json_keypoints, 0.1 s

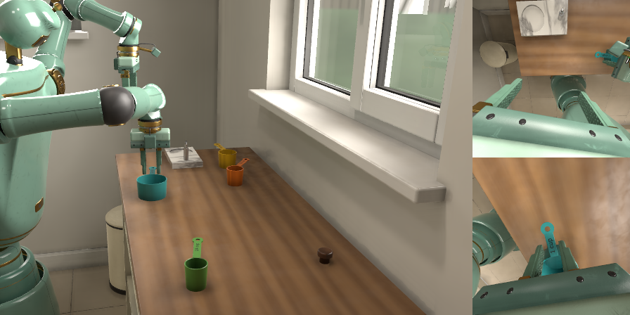R 459 102 60, 1 0 -100, 99 12 1, 30. L 366 304 246, 0 0 -100, 0 -100 0, 110. Base. Camera 672 -1276 541, 2 95 -30, 100 -2 3
{"right": {"points": [458.4, 102.2, 179.5, 434.5, 99.2, 59.4, 484.0, 105.1, 59.7]}, "left": {"points": [366.2, 303.5, 365.9, 366.2, 238.5, 245.9, 366.1, 368.5, 245.9]}, "base": [0.0, 0.0, 0.000]}

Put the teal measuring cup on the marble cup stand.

{"right": {"points": [458.1, 101.7, 176.0, 434.2, 98.7, 55.8, 483.7, 104.6, 56.2]}, "left": {"points": [366.1, 303.3, 365.9, 366.3, 238.4, 245.9, 366.1, 368.4, 245.9]}}
